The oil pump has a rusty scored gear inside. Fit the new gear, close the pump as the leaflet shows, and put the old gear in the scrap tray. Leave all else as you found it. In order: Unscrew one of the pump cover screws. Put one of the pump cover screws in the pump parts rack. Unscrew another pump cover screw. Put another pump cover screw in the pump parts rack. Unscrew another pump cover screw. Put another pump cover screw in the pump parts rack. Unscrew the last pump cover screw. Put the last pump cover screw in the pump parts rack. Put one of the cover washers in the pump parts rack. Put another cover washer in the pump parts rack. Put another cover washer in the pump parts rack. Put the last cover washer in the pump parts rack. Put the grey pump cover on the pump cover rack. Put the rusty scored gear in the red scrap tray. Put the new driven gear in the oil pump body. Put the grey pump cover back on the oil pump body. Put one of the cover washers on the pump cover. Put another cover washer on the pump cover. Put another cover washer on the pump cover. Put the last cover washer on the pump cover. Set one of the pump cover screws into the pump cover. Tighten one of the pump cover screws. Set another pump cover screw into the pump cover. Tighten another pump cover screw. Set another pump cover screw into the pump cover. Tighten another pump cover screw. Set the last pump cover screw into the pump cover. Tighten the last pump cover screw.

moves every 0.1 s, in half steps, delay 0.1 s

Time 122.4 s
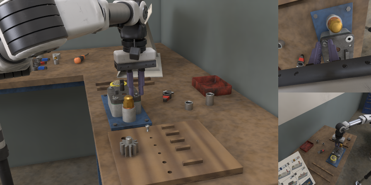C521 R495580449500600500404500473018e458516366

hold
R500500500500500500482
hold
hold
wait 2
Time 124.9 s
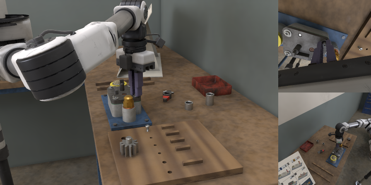C521 R494580449500600500577500437010e464534365

R500498500500390500500e499500498
R500498500500390500500e502508501
R500500500500390500500e498496499
R500500500500392500500
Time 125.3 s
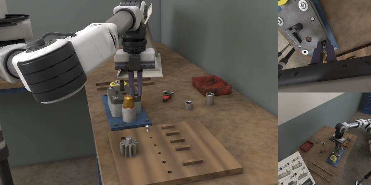C521 R494580448500600500598500522010e464534365

R500500500500392500500e498496499
R500500500500390500500e498492499
R500500500500390500500e502506501
R500500500500390500500e500504500
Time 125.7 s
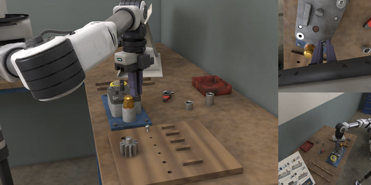C521 R494580448500600500561500579010e463534365

R502500501499390502500e500496500
R502500501500392500500e504508501
R500500500500392500500e500494500
R500500500500390500500e498494499
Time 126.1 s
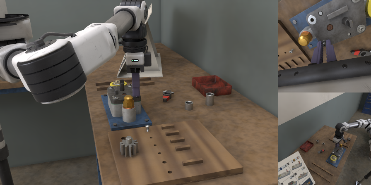C521 R495580448500600500486500599010e464535365

R500500500500392500500e504512501
R500500500500402500500
R500500500500416500500
R500500500500436500500
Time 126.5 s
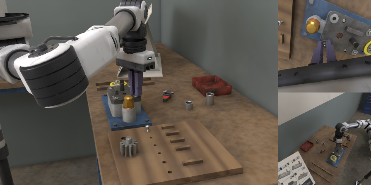C521 R495580448500600500418500558010e465538365

R500500500500458500500
R500500500500480500500
R500500500500494500500
hold
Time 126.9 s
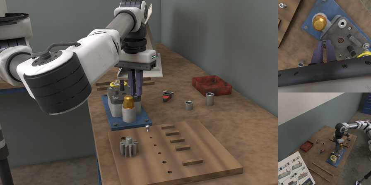C521 R495580449500600500409500541010e465540365

hold
R500500500500500500514
R500500500500500500508
hold
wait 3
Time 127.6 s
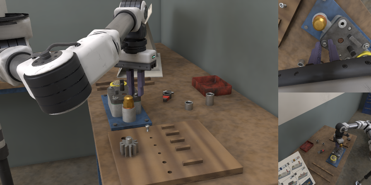C521 R495580449500600500409500541018e465540365

R500500500500506500500
R500500500500516500500
R500498500500534500500
R500498500500556500500
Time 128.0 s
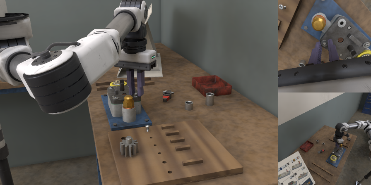C521 R495580449500600500412500548018e465539365

R500500500500578500500
R500500500500596500500
R500500500500606500500
R500500500500610500500
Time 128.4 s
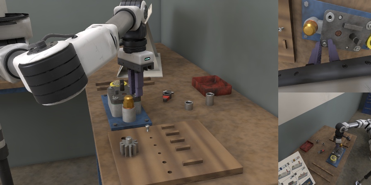C521 R495579448500600500446500584018e464535365

R501500498500610500500e484458500
R501498498500608500500e484456500
R500498500500608500500e485458502
R499500502500610500500e486456504
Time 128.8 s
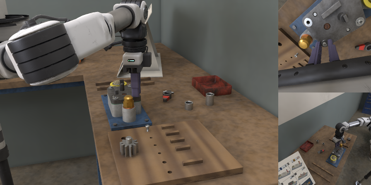C521 R495579448500600499533501595018e460524365

R500502500501610498500
R500500500501610498500
R500500500500608500500e496484501
R500500500502608501500e500496500
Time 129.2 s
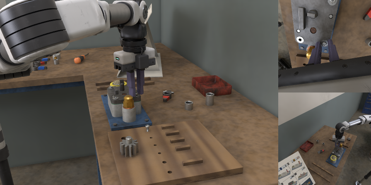C521 R494580448500600500586500551018e458517366

R502500501502610501500e503508497
R500500500500610500500e500500500
R499500502500608500500e499498502
R500498500498608499500e498500501
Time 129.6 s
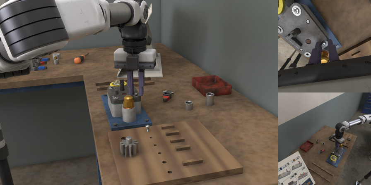C521 R494580448500600500596501474018e458517366

R500498500500610500500e500504500
R500500500500610500500e502504499
R500500500500610500500e498490501
R500502500500608500500e500502500
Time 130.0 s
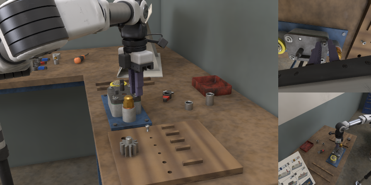C521 R494579449500600500548500412018e458517366

R500500500500608500500e500498500
R500500500500610500500e504508499
R500500500498610499500e499496502
R500502500500610500500e500504500
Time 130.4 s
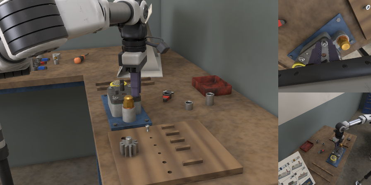C521 R495579449500600500471500404018e458517366

R500500500500604500500e498498499
R500500500500592500500e495486503
R500500500500574500500e495486503
R500500500500552500500e502508499
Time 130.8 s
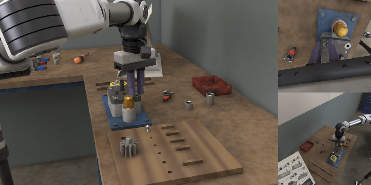C521 R495580449500600500414500449018e458516366

R498500499500530500500e507520496
R500500500500512500500e507514498
hold
hold
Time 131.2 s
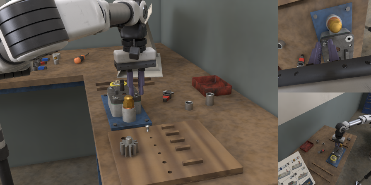C521 R495579449500600500404500474018e458518366

hold
R500500500500500500482
hold
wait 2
R500500500
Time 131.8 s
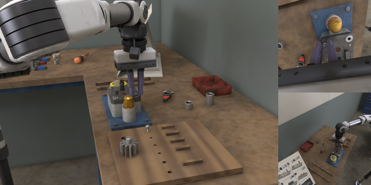C521 R495580449500600500404500474010e458518366

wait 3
R500500500500494500500
R500498500500484500500
R500498500500464500500
R500498500500442500500
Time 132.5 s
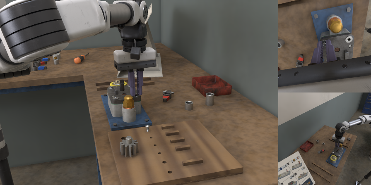C521 R495580449500600500406500466010e459519365

R500498500500422500500
R498498499500406500500e512542495
R498498499500396500500
R500498500500392500500
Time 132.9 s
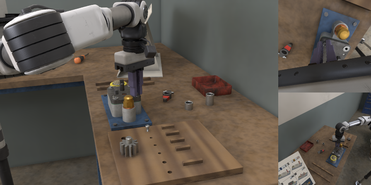C521 R495580449500600500435500424010e460525365

R500498500500390500500
R500500500500390500500
R500500500500390500500e506524500
R500500500500390500500e500502500
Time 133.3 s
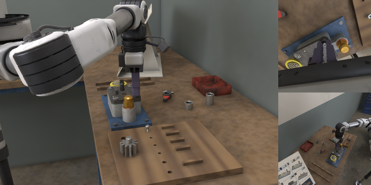C521 R494579449500600500519500402010e463534365

R500500500500392500500
R500500500500392500500e502508501
R500500500500390500500e500496500
R500500500500390500500e502504501
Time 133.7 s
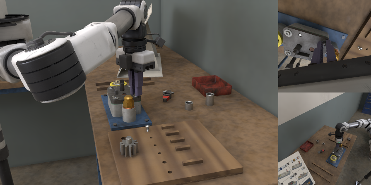C521 R494579449500600500577500437010e464535365

R500500500500390500500e498494499
R500500500500390500500e498494499
R501500498500392500500e502506501
R501500498500392500500e498496499
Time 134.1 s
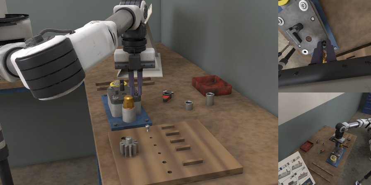C521 R494579448500600500599500512010e463534365

R500500500500390500500e498498499
R500500500500390500500e502510501
R500500500500390500500e500498500
R500500500500392500500e500498500
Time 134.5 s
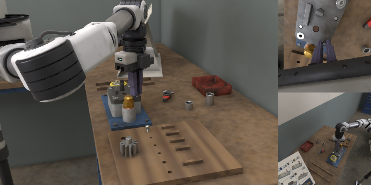C521 R494579448500600500561500579010e464535365

R502500501500392500500e502498501
R500500500500390500500e499494502
R500500500500390500500e502504501
R502500501500390500500
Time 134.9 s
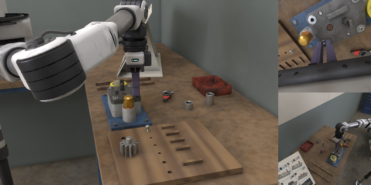C521 R495579448500600500476500597010e464534365

R502500501500396500500
R500500500501408498500
R500500500501426498500
R500500500500448500500
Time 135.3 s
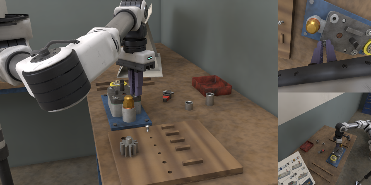C521 R495579448500600500422500563010e465539365

R502500501500470500500
R502500501500488500500
hold
R501500498500500500500
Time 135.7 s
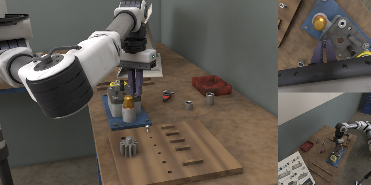C521 R495579448500600500409500540010e466542365

hold
hold
R502500501500500500514
R502500501500500500508
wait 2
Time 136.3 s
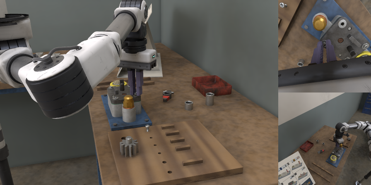C521 R495579448500600500408500540018e466542365

hold
hold
R500500500500508500500
R500500500500518500500
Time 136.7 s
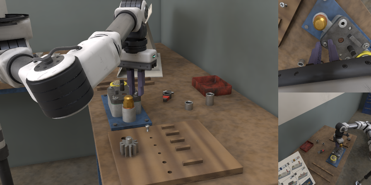C521 R495579449500600500409500540018e466542365

R500500500500534500500
R498500499500556500500
R498500499500578500500
R500500500500596500500
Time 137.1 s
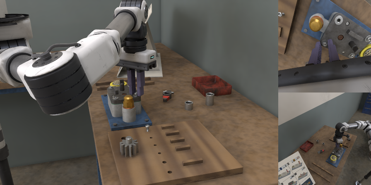C521 R495579448500600500421500562018e465540365

R500500500500606500500
R499500502500608500500
R499500502500608500500
R500500500500610500500e484456498
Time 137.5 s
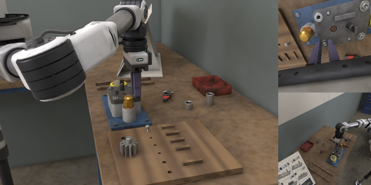C521 R495579448500600500483500599018e463533365

R501500498500610500500
R501500498500610500500
R500500500500610500500
R500500500501608498500
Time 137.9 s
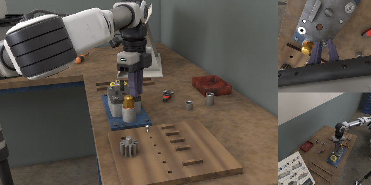C521 R494579448500600499559501580018e460524365

R500498500501608498500
R498500501500610500500e496488501
R499500502500610500500e498494501
R500500500502608501500e501504498
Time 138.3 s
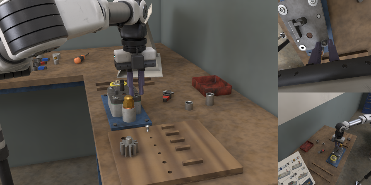C521 R494579449500600500600500503018e458517366

R500500500500608500500e499498498
R500500500500610500500e500496500
R500502500500610500500e500500500
R500498500500610500500e500502500
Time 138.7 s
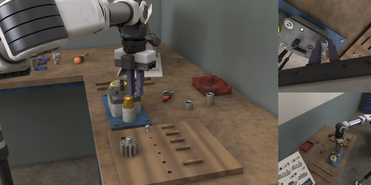C521 R494580449499600500579500438018e458517366

R500500500500608500500e502504501
R502500501500608500500e498492501
R500500500500610500500e502502501
R500500500498610499500e499498502
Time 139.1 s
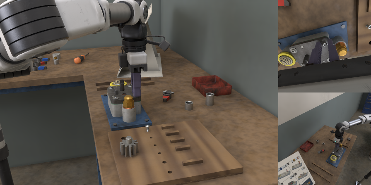C521 R494579449500600501511501401018e458516366

R500500500500610500500e502508499
R500500500500610500500e498496501
R500500500500602500500e500502500
R500500500498592499500e502504501
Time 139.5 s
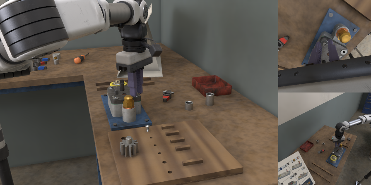C521 R495579449500600500436500423018e458517366

R500500500500574500500e500496500
R500500500500552500500
R500500500500530500500
R500500500500514500500
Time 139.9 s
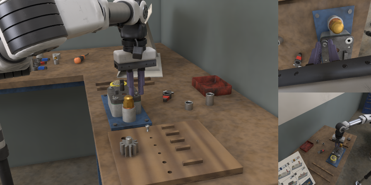C521 R495579449500600500405500468018e458516366

hold
hold
R500500500500498500482
hold
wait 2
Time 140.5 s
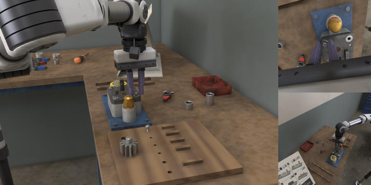C521 R495579449500600500404500474018e457515366

hold
hold
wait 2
R500500500500498500500
R500500500500490500500
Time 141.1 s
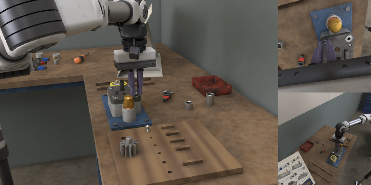C521 R495579449500600500404500473010e457515366

R500500500500476500500
R500500500500454500500
R500500500500432500500
R500500500500412500500
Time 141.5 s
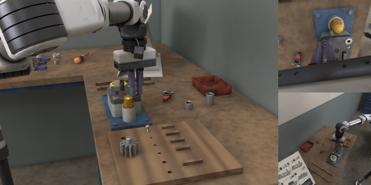C521 R495579449500600500410500456010e458517366

R500500500500398500500e514546494
R500500500500392500500e516550496
R500500500500392500500
R500500500500392500500
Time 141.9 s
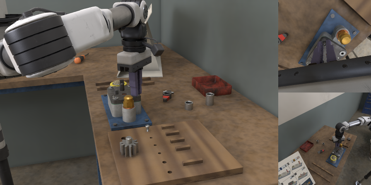C521 R495579449500600500469500405010e461528365

R500500500500390500500
R500500500500390500500
R500500500500390500500e504516499
R500500500500392500500e500500500
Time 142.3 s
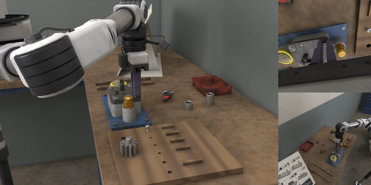C521 R494579449500600500538500407010e463533365

R500500500500392500500e504508501
R500500500500390500500e500496500
R500500500500390500500e498496499
R500500500500392500500e500504500
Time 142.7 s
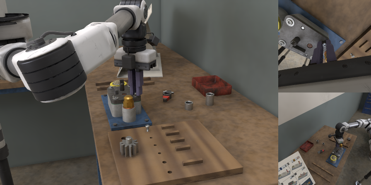C521 R494579449500600500593500463010e464534365

R500500500500390500500e498496499
R500500500500390500500
R500500500500390500500e502510501
R500500500500390500500e498496499
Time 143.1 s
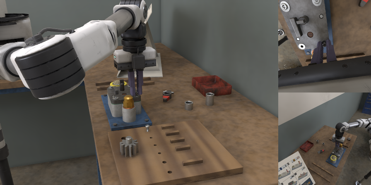C521 R494579448500600500591500540010e464534365

R500500500500392500500
R500500500500392500500e500496500
R500500500500390500500e498492501
R500500500500390500500e500504500
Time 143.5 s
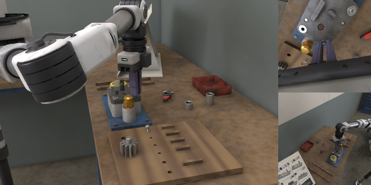C521 R495579448500600500535500594010e464534365

R501500498500390500500e496496499
R501500498500392500500e499496502
R500500500498394499500e508514502
R500500500500402500500e511528505
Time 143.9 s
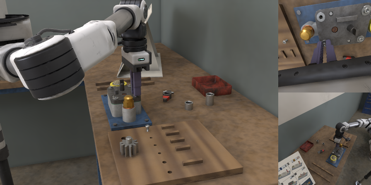C521 R495579448500600500457500590010e463534364

R500500500500414500500
R500500500500436500500
R500500500500458500500
R500500500500480500500
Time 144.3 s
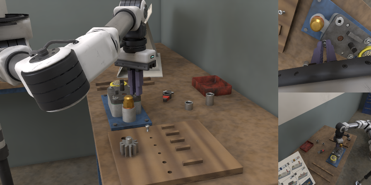C521 R495579448500600500413500549010e465539365

R500498500
R499496502
R499496502500500500500
R500496500
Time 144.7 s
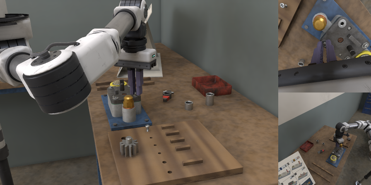C521 R495579449500600500409500541010e465540365

hold
hold
hold
R502496501
R500490500
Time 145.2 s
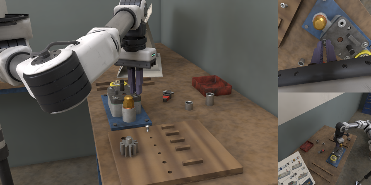C521 R495578449500600500409500540010e465539365

R500478500
R500466500
R502456494500506500500
R504450485500514500500
